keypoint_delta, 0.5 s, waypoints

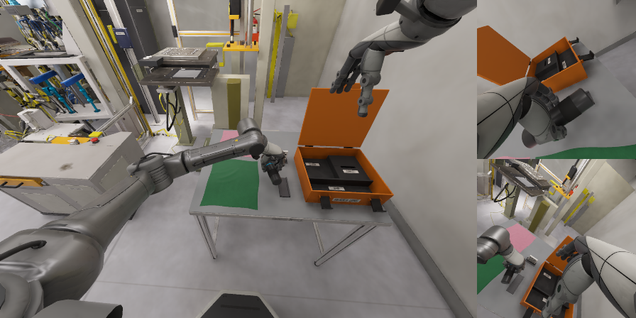R 252 158 362, 0 100 0, 6 0 100, 104, tips 9 -10 133, 25 112 135, 7 113 135, -11 113 131. L 146 528 474, 0 100 0, -98 0 -19, 37, tips 14 -23 134, 25 -76 135, 7 -76 135, -11 -76 132. Base. Camera 1450, 0 70 71, 100 0 0

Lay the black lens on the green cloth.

R500500500500500499500500499 L430493528525499483476499519t502478495i499513497m500505498r500503499 B500500500
